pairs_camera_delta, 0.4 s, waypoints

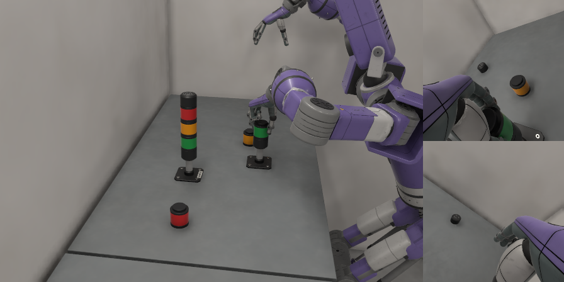R 233 -387 1738, -2 90 43, -99 -8 12, 96, tips 15 -12 123, 21 106 124, 4 106 125, -13 107 122. L 166 -43 1460, -2 90 44, 64 35 -69, 41, tips 17 -18 124, 25 -72 125, 7 -75 125, -10 -43 56. Base. Camera 718, 1 -90 -43

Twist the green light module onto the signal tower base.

R: position x=-1 y=+0 z=+0 | L: position x=-2 y=+4 z=+0 rotation rx=-0.3 ry=+4.8 rz=+2.5 grip=-15 thumb thumb_x=+0 thumb_y=-41 thumb_z=-15 index index_x=-3 index_y=+20 index_z=-6 middle middle_x=-1 middle_y=+21 middle_z=-7 ring ring_x=+0 ring_y=+0 ring_z=+0 | base forward=+0 left=+0 turn_left=+0.0
